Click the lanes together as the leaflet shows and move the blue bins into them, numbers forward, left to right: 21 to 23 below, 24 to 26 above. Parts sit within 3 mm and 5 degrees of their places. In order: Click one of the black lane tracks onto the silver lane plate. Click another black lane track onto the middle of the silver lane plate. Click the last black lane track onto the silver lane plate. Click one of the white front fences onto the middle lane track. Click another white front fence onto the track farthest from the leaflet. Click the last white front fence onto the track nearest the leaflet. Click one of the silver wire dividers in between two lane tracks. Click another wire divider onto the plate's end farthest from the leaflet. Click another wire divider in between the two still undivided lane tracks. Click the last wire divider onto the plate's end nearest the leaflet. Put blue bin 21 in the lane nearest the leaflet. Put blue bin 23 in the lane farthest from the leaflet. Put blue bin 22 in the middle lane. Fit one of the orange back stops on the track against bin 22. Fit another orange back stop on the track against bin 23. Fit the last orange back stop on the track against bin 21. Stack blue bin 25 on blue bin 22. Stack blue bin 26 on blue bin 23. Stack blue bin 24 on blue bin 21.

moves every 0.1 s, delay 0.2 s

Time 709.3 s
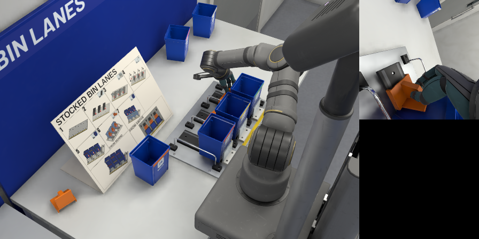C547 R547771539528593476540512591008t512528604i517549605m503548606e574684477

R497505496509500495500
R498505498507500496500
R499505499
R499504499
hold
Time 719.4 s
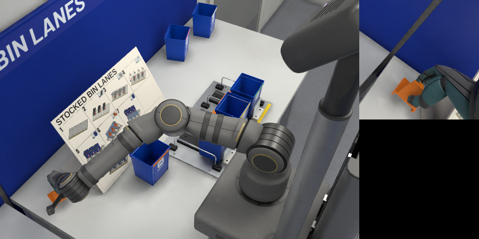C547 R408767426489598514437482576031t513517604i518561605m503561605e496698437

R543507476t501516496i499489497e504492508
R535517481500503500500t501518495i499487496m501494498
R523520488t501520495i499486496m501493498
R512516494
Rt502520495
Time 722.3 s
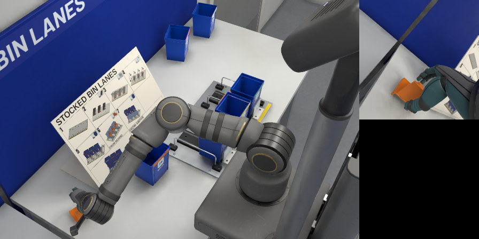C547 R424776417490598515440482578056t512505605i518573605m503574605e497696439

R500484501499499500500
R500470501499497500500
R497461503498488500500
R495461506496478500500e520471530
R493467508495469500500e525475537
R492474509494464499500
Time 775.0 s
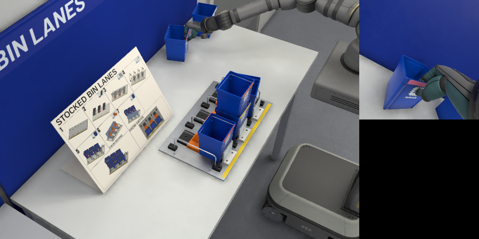C547 R507764612466594504433473569000t505539602i517540605m503548607e616702590

Rt500499500i500501500m499500500
Rt500498500i500502500m499501500
Rt501498499i500504500m499502499
Rt502499500i500503500m500503500
Rt503495501i500510500m500505499
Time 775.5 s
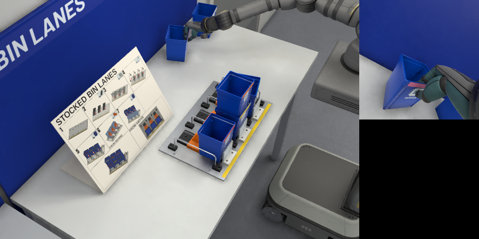C547 R507764612466594504433473569000t504535602i517541605m504550607e616702590

Rt506486502i500518499m500509499
Rt508483502i500520498
Rt506488501i500513499
Rt503495501i500504501
hold
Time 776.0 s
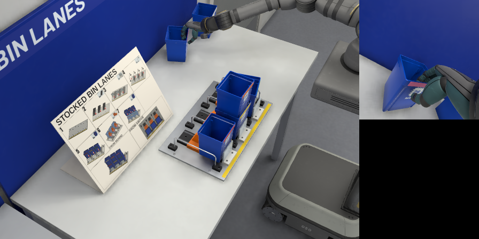C547 R507764612466594504433473569024t510522604i517558604m503559606e616702590

R500497500
R501486499
R501473497m500499500
R503460491501499501500
R504456487501498502500e511473508
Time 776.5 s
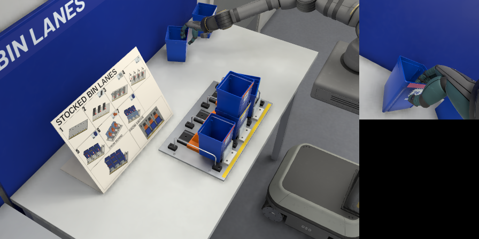C547 R507763612466594504433472569027t512520604i517559606m503560606e616702590

R502470496501499501500
R499489508499501499500
R497502512
hold
hold
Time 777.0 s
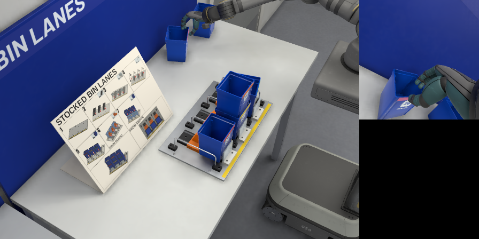C547 R507751610465594504433472568027t512520604i517559606m503559606e619694592

hold
R501500501
hold
R503494496499499499500t500501500i500498500m500499500
R508483487498497498500
R516476472497493496500
R526479456495489494500
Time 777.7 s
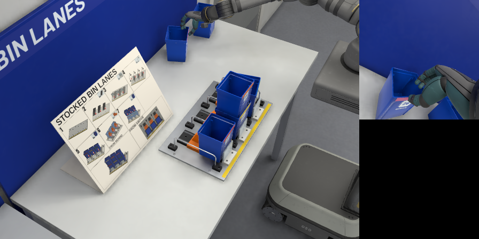C547 R507752612466594504433473569026t512520604i517559606m503559606e618695592

R533485442493486492500e523473513
R538492434492485491500e523477512
R540495430492484490500
R541496428492483489500
R540496428492483488500
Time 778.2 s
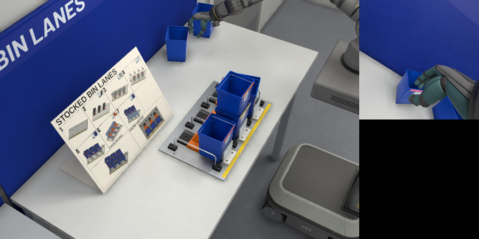C547 R516745594473596493422482560024t512521604i517557606m503558606e626685596

R540496427492483488500e509487500
R540497428493483488500e505491499
R540497427493483487500e501494498
R540497428494483487500e497495495
R539496429495484487500e493497493
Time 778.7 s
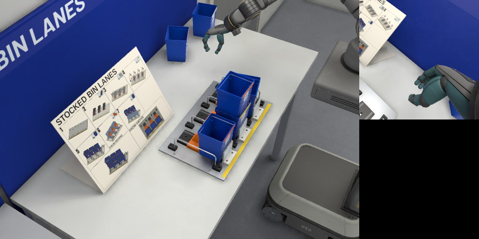C547 R532744565490597479409500542024t512521604i517557606m503558606e631678597

R535498436496485489500
R530501446497487491500
R521503461497491493500
R513502478
hold
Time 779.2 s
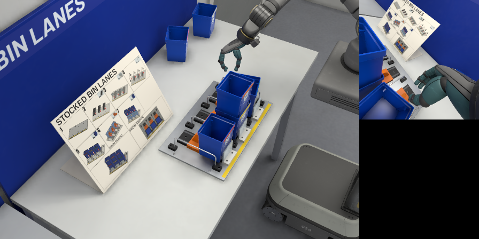C547 R547743538510596473404517522024t512521604i517557606m503558606e629676594

hold
hold
hold
R499509500
R499518500
R500527500e493511500
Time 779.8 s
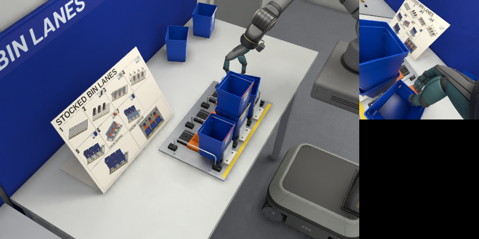C547 R550743532515595472404521518024t512521604i517557606m503558606e627676593

R500529500500499500500e493513501
R501527500
R501523500
R501515501
hold
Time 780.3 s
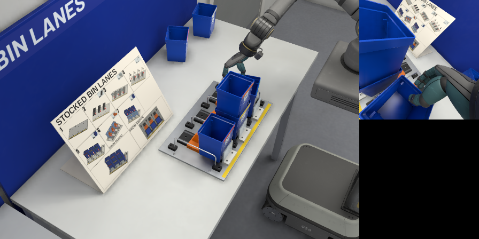C547 R550753532516595472404521517024t512521604i517557606m503558606e625680593

hold
R500500501
hold
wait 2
Rt500502500i500496500m500496500
Rt500505500i500494500m500494500
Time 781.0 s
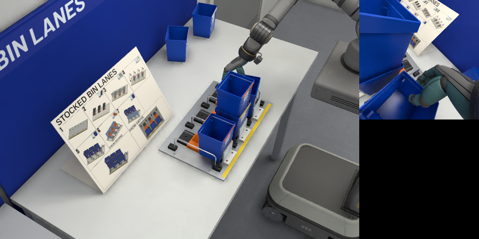C547 R550757532516595472404521517024t512521604i517557606m503558606e624681593

Ri500494500
Rt500504500i500494500m500494500
Rt500504500i500494500m500494500
Rt500504500i500494500m500494500
Rt500504500i500493499m500494499
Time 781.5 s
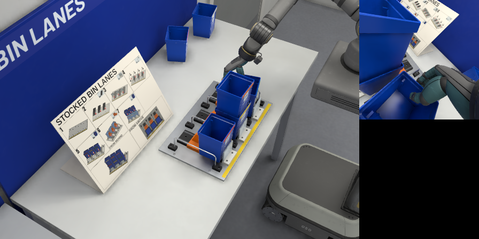C547 R550757532516595472404521517013t512525604i517550606m503551606e624681593

Rt500504500i500499499m500494499
Rt500505500
Rt500505500m500499500
R501499500t500505500m500501500
R500495500t500505498i500497499m500498499
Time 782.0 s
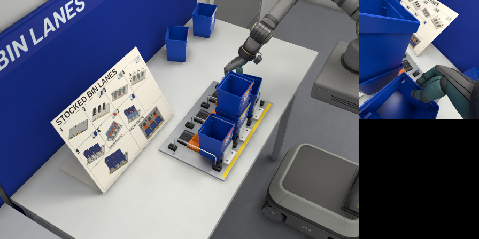C547 R550757532516595472404521517001t513531605i517547605m503544605e624681593

R500491500t502515493i499489496m501492496
Rt503525487i499482492m501488494
R500494501t504528484i499482490m501488493
Ri499483491
hold
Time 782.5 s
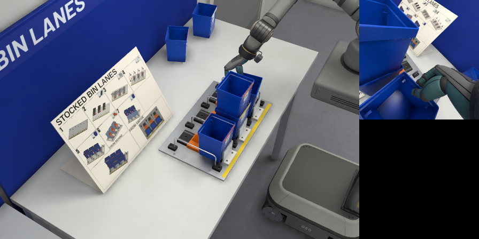C547 R550755532515595472404521517000t513534604i517544604m504543605e624681593

Ri499484492
hold
hold
hold
hold
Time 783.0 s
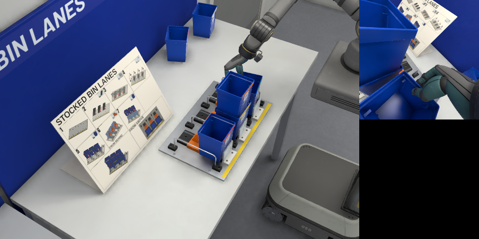C547 R550754532515595472404521517000t514535604i517544604m503542604e625680593

hold
R502500502499503500500
R503501503499507501500
R504502504498509502500
R504503505498510502500
R504503505498510503500t502527485i499483491
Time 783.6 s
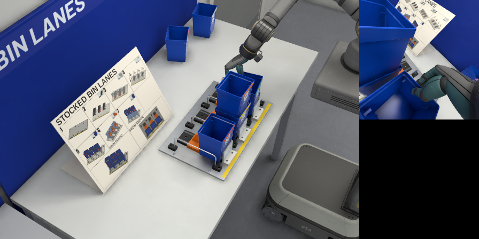C547 R550755532514595471404520521000t514535604i517544604m503542604e625680593

R504502505498510502500
R503502503499508502500
hold
R500502501
R500503501
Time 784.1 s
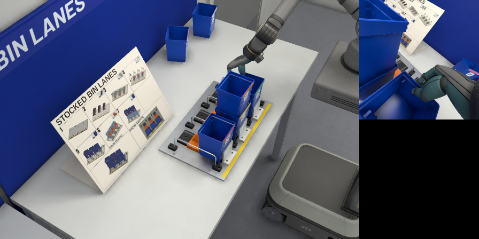C547 R551756534507594468407518532000t513535604i518544604m503542604e626678593

R500503501
hold
R500501500
hold
hold
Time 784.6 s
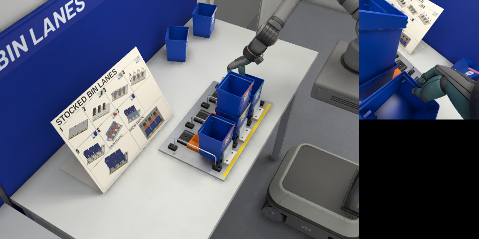C547 R551757534506594468407517533000t513535604i518544604m503542604e626678593

hold
Rt501521490i499487494m501492496
Rt500507497i499496498m501497498
Rt500499500i499501500m500501500
Rt500499500i498502500
Rt500499500i500502500m500502500
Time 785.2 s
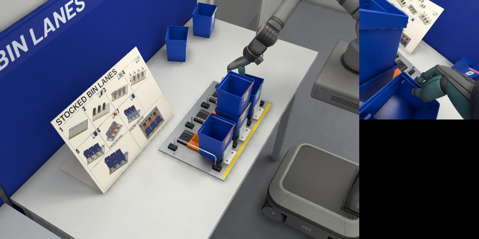C547 R551757534506594468407517533000t514534604i520543604m503543605e626678593

Rt500499500i500502500m500503500
Rt500495499i500506500m500508500
Rt499488500i500512501m500513501
Rt499486500i500514501m500513500
Rm500511501
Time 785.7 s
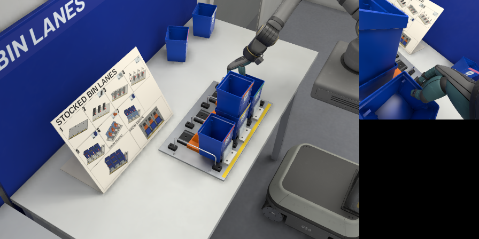C547 R551757534506594468407517533004t513531604i518547604m503546604e626678593

hold
hold
Rm501501500
hold
R501497501e501502502
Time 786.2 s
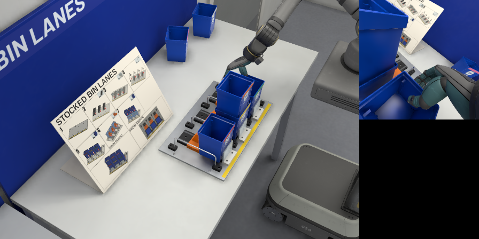C547 R551757534506594468407517533032t512517604i518561605m503561606e626678593

R500483501500499500500e506496503
R500467501500496500500e510490503
R498456502501486501500e514490506
R496454503502476503500e514496509
R494461504503467504500e510508512
R493470504503462505500e505518513
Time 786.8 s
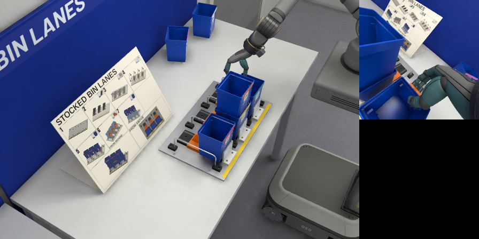C547 R551747534508595469405517526032t512517604i518561605m504561605e628676594

R492480504503460505500e500525512
R493489504503460505500e495531510
R493498504502460506500e492536508
R494506504501460506500e490538505
R493514505500460506500e487542501
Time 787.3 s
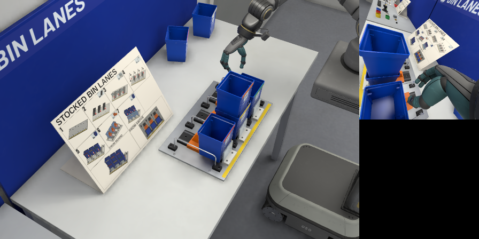C547 R549738536516597479403511476032t512517604i518561605m504561605e631682599

R494522505500460506500
R494531504499460506500
R494538504499462506500
R495543503499470505500
R497544502499479504500e490531490
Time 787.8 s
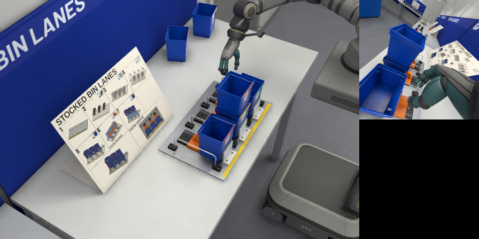C547 R546745538517598489429504429032t512517604i518561605m504561605e625698599

R499533501499488502500e494522493
Re499514497
hold
hold
hold
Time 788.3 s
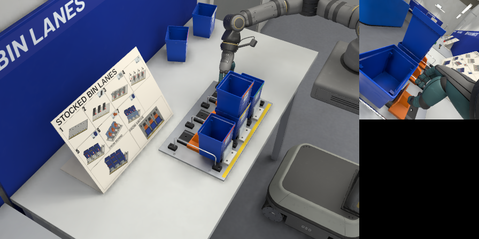C547 R545759538516598491449500414032t512517604i518561605m504561605e621710595

R500509501
R500519501500499501500
R501529501
R501532501
R501530501
R500525501
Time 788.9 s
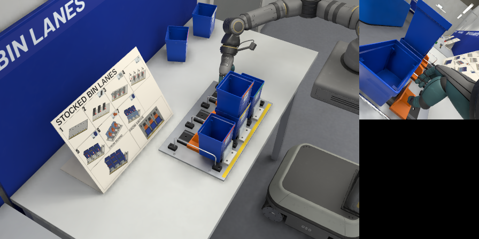C547 R545763538515598491449500414032t512517604i518561605m504561605e621712595

R500516501
hold
hold
hold
hold
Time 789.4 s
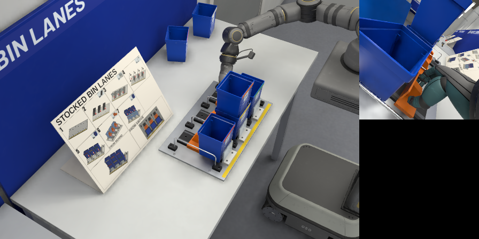C547 R545773538515599491449500414032t512517604i518561605m504561605e621716594

Rt500504501i500494500m500495500
hold
Rt500505500m500495500
Rt500506500i499494500m500495500
Rt500506500i500494500m500495500
Ri500494500m500495500
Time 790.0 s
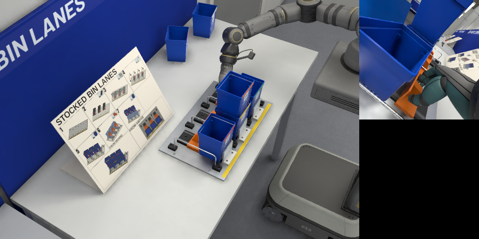C547 R545773538515599491449500414023t513521605i518556605m504556605e621716594

Rt500505500i500494500m500495500
Rt500505500i500499500m500495500
Rt500505500m500499500
Rt500505499i499494498m500498499
Rt501512495i499488496m500495497
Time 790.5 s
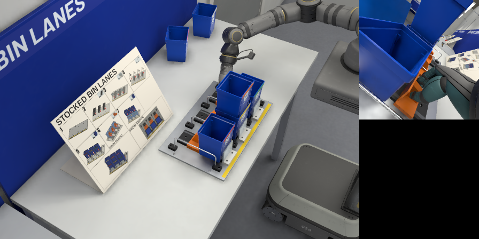C547 R545773538515599491449500414011t513527605i518551606m504551606e621716594

Rt502518493i499484494m500492496
Rt502517494i499486495m500493497
Rt502518493i499486494
Rt502519492
R500499501i499486494
hold
Rm500493497
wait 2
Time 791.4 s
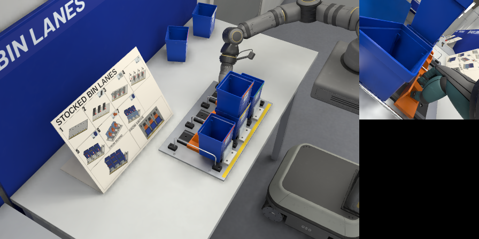C547 R545773538515599491449500414009t512528604i517549605m504550605e621716594

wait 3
R502499499
R504499498501500500500e502502501
R506499497
R506499497
R506499497501500499500
R505499497
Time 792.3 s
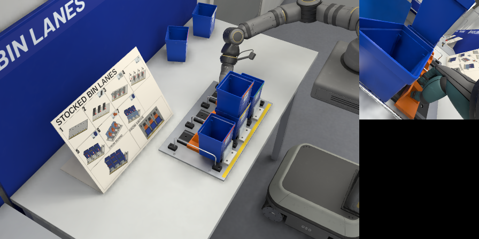C547 R546773538515599492449500414009t512528604i516549605m503550605e622716594

R504499498
hold
R501500500
hold
hold
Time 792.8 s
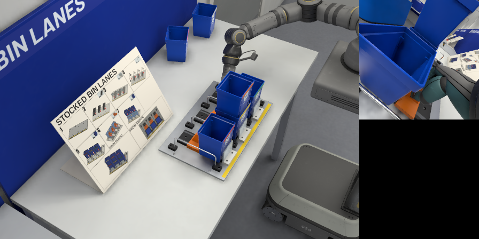C547 R547773537515599493449501414009t512528604i516549605m503550605e622716595

hold
Rt501515495i500489496m500495498
Rt500505499i500496499m500498499
Rt500499500i500501500m500501500
Rt500499500i500502500m500502500
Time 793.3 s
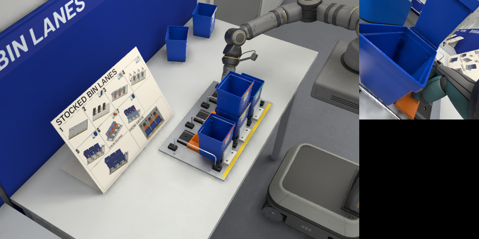C547 R547773537516599493449501414009t512528604i516549605m503550605e622716595

Rt500499500i500502500m500502500
Rt500498500i500502500m500503500
Rt501495500i500506500m500506500
Rt501491500i500510500m500510500
Ri501509500
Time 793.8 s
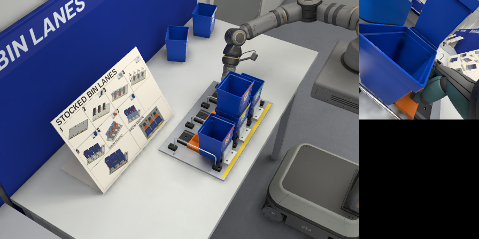C547 R547773537516599493449502414015t512525604i516552606m503553605e622716595

hold
Rt500498500
hold
R501497501
R500483503500500501500
R497468508500503501500
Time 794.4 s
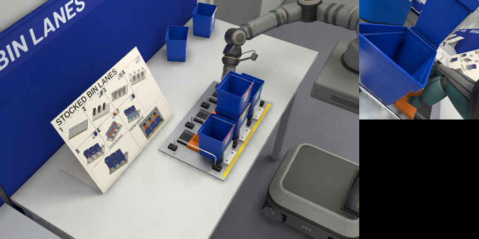C547 R547773537516599493449502414032t512517605i517562606m503562605e622716595

R488461525498510504500
R479463544495519507500e519490518
R471471561494526509500e525497520
R467478569493530511500e527502519
R465483573494532512500e524502516
